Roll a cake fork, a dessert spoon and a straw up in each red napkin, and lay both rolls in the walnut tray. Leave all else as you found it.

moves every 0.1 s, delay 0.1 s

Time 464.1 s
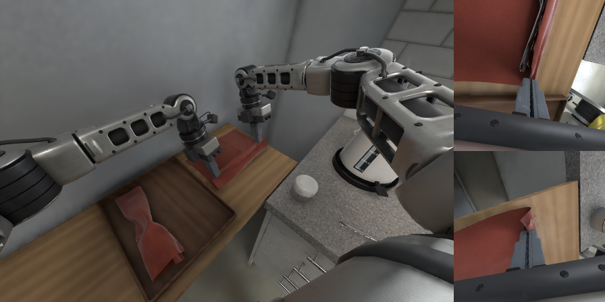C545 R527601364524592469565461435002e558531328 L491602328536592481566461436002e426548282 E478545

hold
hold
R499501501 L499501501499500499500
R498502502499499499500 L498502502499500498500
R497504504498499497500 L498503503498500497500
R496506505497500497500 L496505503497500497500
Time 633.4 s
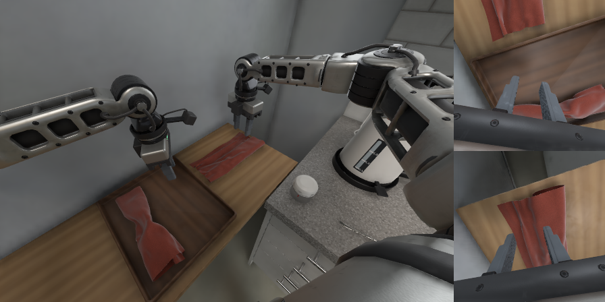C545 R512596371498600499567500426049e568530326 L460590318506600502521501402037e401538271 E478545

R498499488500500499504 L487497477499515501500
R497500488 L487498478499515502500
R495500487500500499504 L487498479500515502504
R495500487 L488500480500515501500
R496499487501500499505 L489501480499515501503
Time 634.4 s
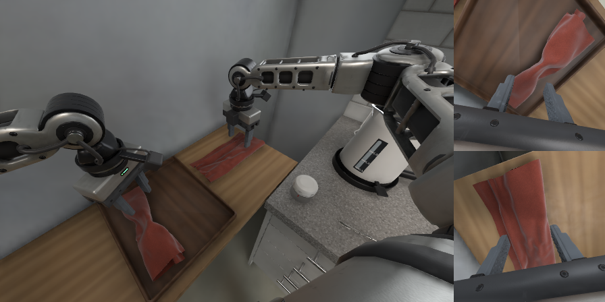C545 R508595357500600500567500425065e572529325 L447589297502600500465501406047e387537257 E478545

R496504490500500500503e500498500 L493500489500512501503
R497503493e500500500 L494500492500509501500
R498503495e500501500 L496500495500506501500
Re500500500 L498500498500503501500
hold
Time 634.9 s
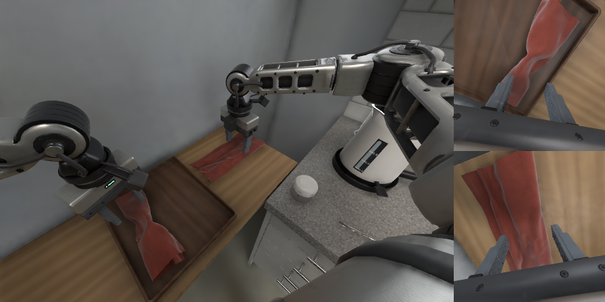C545 R507597354500600500567500426068e572529325 L445589293500600500451500413050e385536253 E478545

hold
hold
R500502499 L500500500
R499505499
R499509499
R500511499
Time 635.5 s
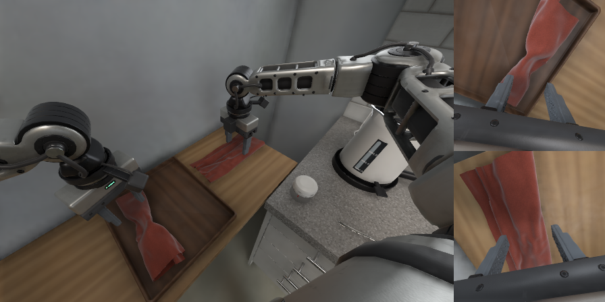C545 R506599354500600500567500426068e571530325 L445589293500600500451500413050e385536253 E478545

R500512499500499500500
R500512499500499500503
R499513499
R499514499500500500497
R500513499
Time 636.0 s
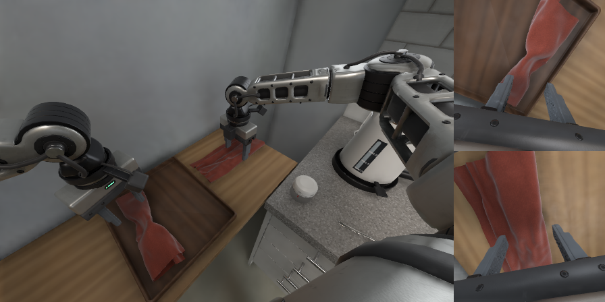C545 R506606353500600500567500426071e570533325 L445589293500600500451500413050e385536253 E478545

R501511500501500500497
R501508501
R500505501
R500502501
hold
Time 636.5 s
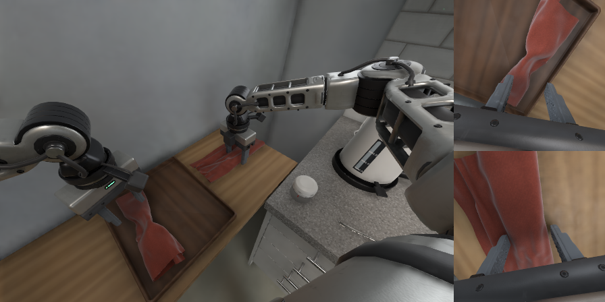C545 R506610353500600500567500426065e570535325 L445589293500600500451500413050e385536253 E478545

R500500500500500500497
hold
R500500500500500500497
hold
R500500500500500500497
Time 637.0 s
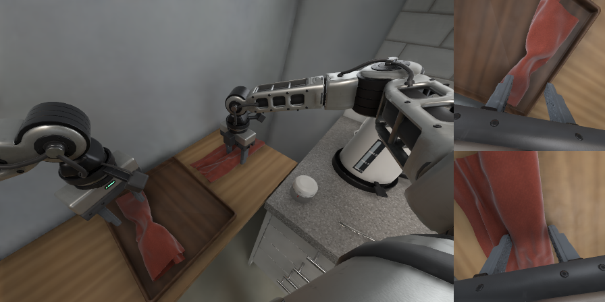C545 R506610353500600500567500426059e570535325 L445589293500600500451500413050e385536253 E478545

hold
R500500500500500500497
hold
R500500500500500500497
hold
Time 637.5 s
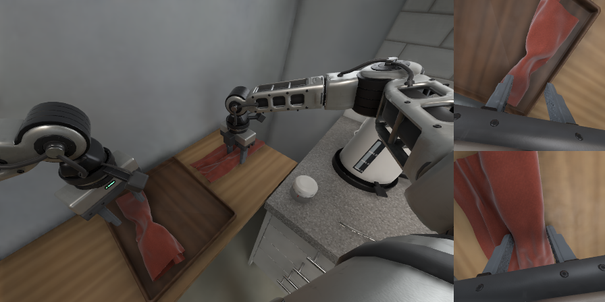C545 R506610353500600500567500426050e570535325 L445589293500600500451500413050e385536253 E478545

R500500500500500500497
hold
R500500500500500500497
hold
R500500500500500500497
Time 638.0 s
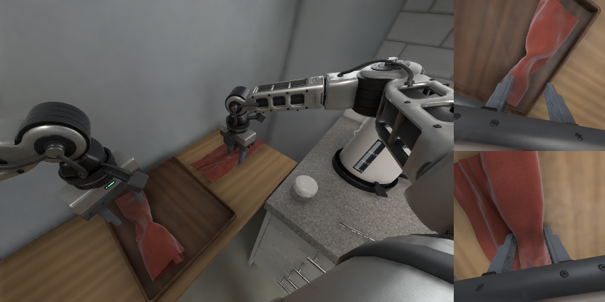C545 R506610353500600500567500426045e570535325 L445589293500600500451500413050e385536253 E478545

hold
R500500500500500500497
hold
R500500500500500500497
hold
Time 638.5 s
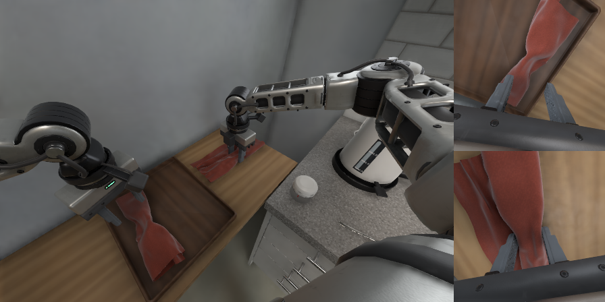C545 R506610353500600500567500426036e570535325 L445589293500600500451500413050e385536253 E478545

R500500500500500500497
hold
R500500500500500500497
hold
R500500500500500500497
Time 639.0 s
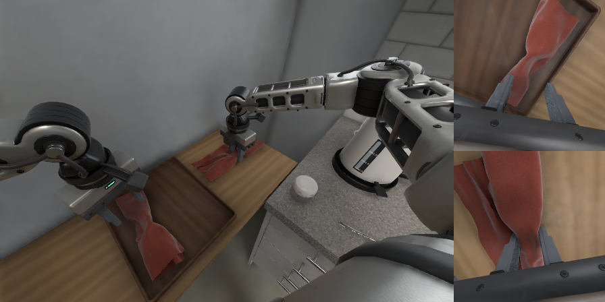C545 R506610353500600500567500426030e570535325 L445589293500600500451500413050e385536253 E478545

hold
R500500500500500500497
hold
R500500500500500500497
hold
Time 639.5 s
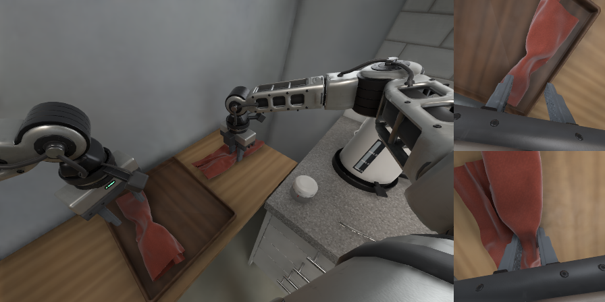C545 R506610353500600500567500426021e570535325 L445589293500600500451500413050e385536253 E478545

R500500500500500500497
hold
R500500500500500500497
hold
R500500500500500500497
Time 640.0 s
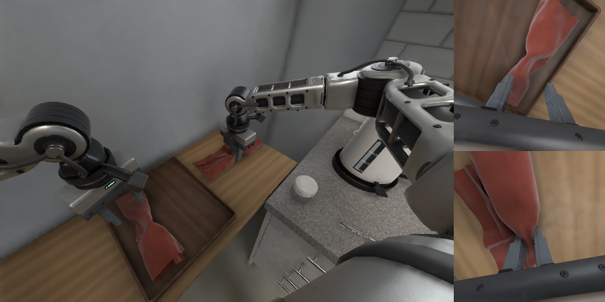C545 R506610353500600500567500426015e570535325 L445589293500600500451500413050e385536253 E478545

hold
R500500500500500500497
hold
hold
hold
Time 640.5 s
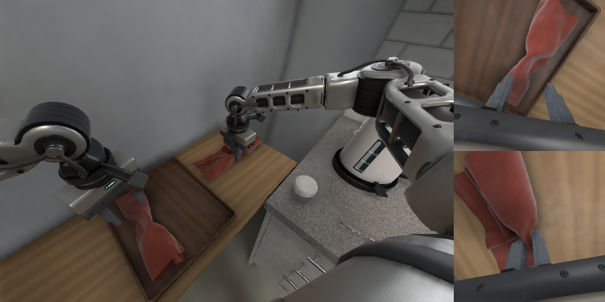C545 R506610353500600500567500426011e570535325 L445589293500600500451500413050e385536253 E478545

hold
hold
hold
hold
hold
R500496501
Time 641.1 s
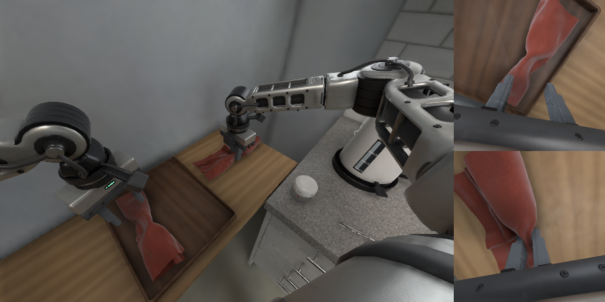C545 R506610353500600500567500426011e570535325 L445589293500600500451500413050e385536253 E478545

R501492501
R501486501
R500481501499499500500
R498476500499495500500
R497474499500490500500
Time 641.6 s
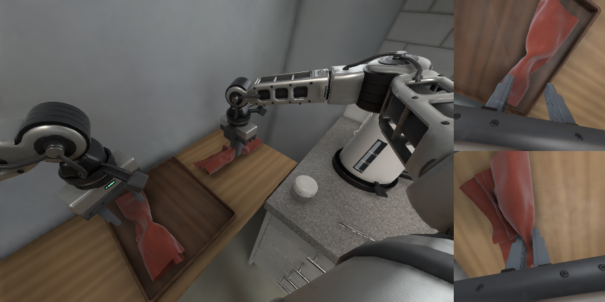C545 R506602354500600500570500428011e571531325 L445589293500600500451500413050e385536253 E478545

R496475496500487500500
R496478495500486500500
R495486494500486500500
R495493494500486499500
R495498495500486500500e495494501
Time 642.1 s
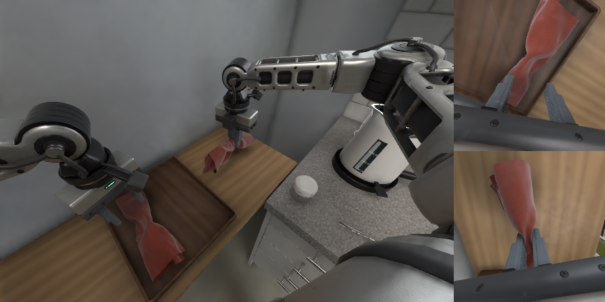C545 R504592351501600500586499449010e570527325 L445589293500600500451500413050e385536253 E478545

R495499495500486500500e498495500
R494498494500486500500
R493498493500486500500
R493499494500486500500
R493499494500486500500
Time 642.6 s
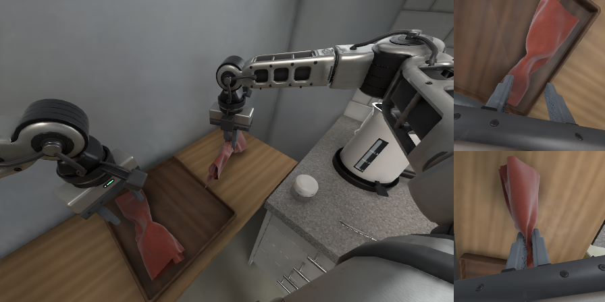C545 R501591348500600500596500473010e568525326 L445588293500600500451500413050e385536253 E478545

R493499494500486500500
R493499494500486500500
R493500494500486500500
R492500494500486500500
R493500494500486500500
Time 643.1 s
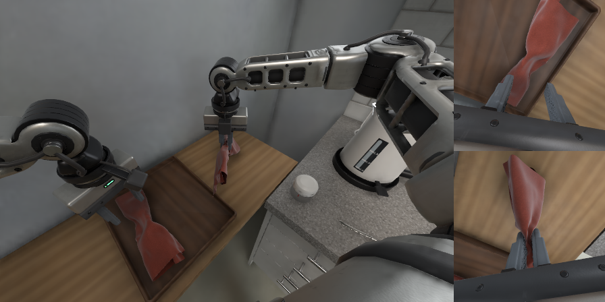C545 R497591344500600500600500500010e566525326 L445588293500600500451500413050e385536253 E478545

R494499494500486500500
R494499494500486500500
R493499494500486500500
R493500494500486500500
R494500494500486500500
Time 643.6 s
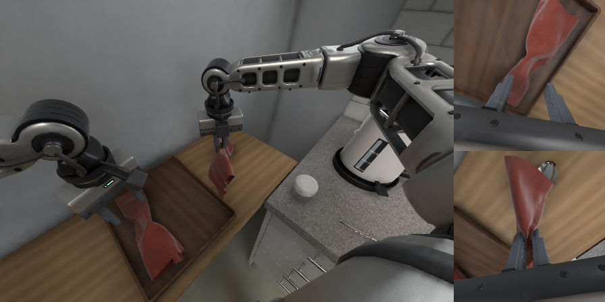C545 R493590341500600500596500527010e563526327 L445588293500600500451500413050e385536253 E478545

R494500494500486500500
R494500494500485500500
R493500494500485500500
R493500494500486500500
R493501494500486500500
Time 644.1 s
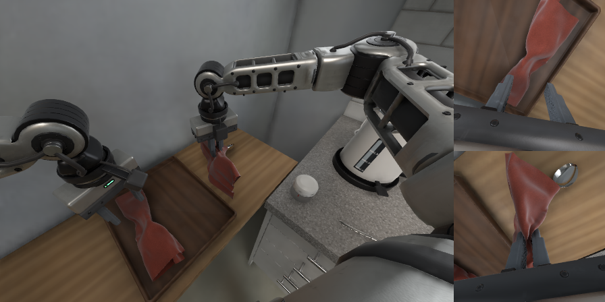C545 R490591338500600500585500552010e560526327 L445588293500600500451500413050e385536253 E478545

R493501493500486500500
R493501494500487500500
R494501496500489500500e493498501
R496501497500492500500e496497500 Le501503500
R498501497500494500500
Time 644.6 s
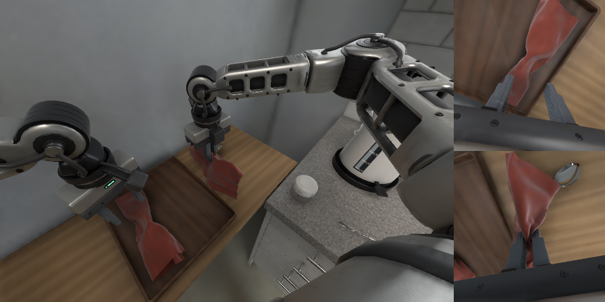C545 R487592335500600501572499570010e557527328 L445589293500600500451500413050e385537253 E478545

hold
hold
hold
hold
hold
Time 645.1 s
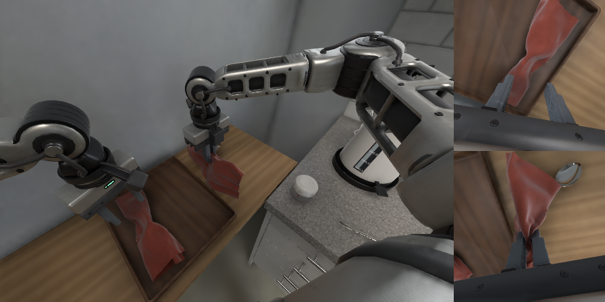C545 R486592335500600500570499571010e557526328 L445589293500600500451500413050e385537253 E478545

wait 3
R500500499
R501500496500501500500
R501500493500502500500
R501500492500503500500
R501501491500503501500
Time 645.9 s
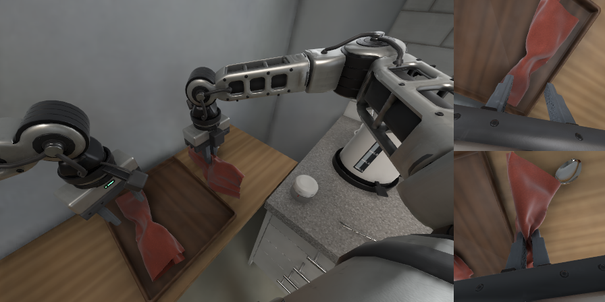C545 R487592333500600500572499570010e558526328 L445588293500600500451500413050e385537253 E478545

R502501489499504501500
R502500488499504500500
R502500488500504500500
R502500489500504500500
R502501489500504500500
